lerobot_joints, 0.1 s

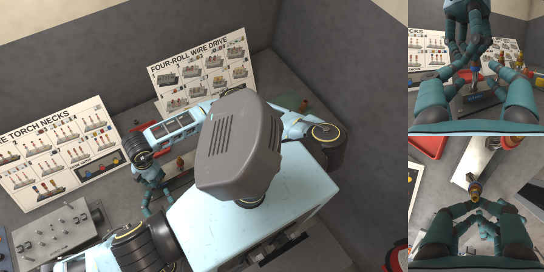R joints 71 -11 -87 82 -109 93 57, 337 151 145, -1 1 -100, -82 -57 1, 0, tips 18 1 124, 19 6 128, -19 5 130, -19 -5 130. L joints 29 55 -121 112 -101 -91 -141, 290 151 120, 90 -38 22, -39 -92 0, 42, tips 19 29 131, 19 -30 132, -19 -29 131, -19 29 131. Torso joints 779. Base. Camera -88 165 1079, 45 -23 -86, -49 -87 -2
{"right_j1.pos": 70.9, "right_j2.pos": -10.5, "right_j3.pos": -87.3, "right_j4.pos": 82.1, "right_j5.pos": -108.7, "right_j6.pos": 92.6, "right_j7.pos": 56.6, "right_grip.pos": 0, "right_thumb_x.pos": 18.2, "right_thumb_y.pos": 0.9, "right_thumb_z.pos": 124.2, "right_index_x.pos": 18.6, "right_index_y.pos": 5.9, "right_index_z.pos": 128.2, "right_middle_x.pos": -18.6, "right_middle_y.pos": 4.6, "right_middle_z.pos": 129.8, "right_ring_x.pos": -18.6, "right_ring_y.pos": -4.6, "right_ring_z.pos": 130.1, "left_j1.pos": 29.3, "left_j2.pos": 55.5, "left_j3.pos": -120.6, "left_j4.pos": 111.9, "left_j5.pos": -101.2, "left_j6.pos": -91.2, "left_j7.pos": -140.9, "left_grip.pos": 38, "left_thumb_x.pos": 18.6, "left_thumb_y.pos": 28.8, "left_thumb_z.pos": 131.1, "left_index_x.pos": 18.6, "left_index_y.pos": -29.6, "left_index_z.pos": 131.5, "left_middle_x.pos": -18.6, "left_middle_y.pos": -28.6, "left_middle_z.pos": 131.4, "left_ring_x.pos": -18.6, "left_ring_y.pos": 28.9, "left_ring_z.pos": 131.1, "t1.pos": 778.5, "forward.pos": 0.0, "left.pos": 0.0, "turn_left.pos": 0.0}

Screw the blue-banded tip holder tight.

{"right_j1.pos": 71.0, "right_j2.pos": -10.6, "right_j3.pos": -87.3, "right_j4.pos": 82.0, "right_j5.pos": -108.7, "right_j6.pos": 92.6, "right_j7.pos": 56.4, "right_grip.pos": 0, "right_thumb_x.pos": 18.3, "right_thumb_y.pos": -2.2, "right_thumb_z.pos": 125.2, "right_index_x.pos": 18.6, "right_index_y.pos": -5.1, "right_index_z.pos": 121.2, "right_middle_x.pos": -18.6, "right_middle_y.pos": -10.4, "right_middle_z.pos": 119.8, "right_ring_x.pos": -18.6, "right_ring_y.pos": 10.4, "right_ring_z.pos": 120.1, "left_j1.pos": 29.3, "left_j2.pos": 55.5, "left_j3.pos": -120.6, "left_j4.pos": 111.9, "left_j5.pos": -101.2, "left_j6.pos": -91.2, "left_j7.pos": -140.9, "left_grip.pos": 38, "left_thumb_x.pos": 18.6, "left_thumb_y.pos": 28.8, "left_thumb_z.pos": 131.1, "left_index_x.pos": 18.6, "left_index_y.pos": -29.2, "left_index_z.pos": 131.5, "left_middle_x.pos": -18.6, "left_middle_y.pos": -28.4, "left_middle_z.pos": 131.1, "left_ring_x.pos": -18.6, "left_ring_y.pos": 29.2, "left_ring_z.pos": 131.1, "t1.pos": 778.6, "forward.pos": -0.1, "left.pos": 0.1, "turn_left.pos": 0.0}
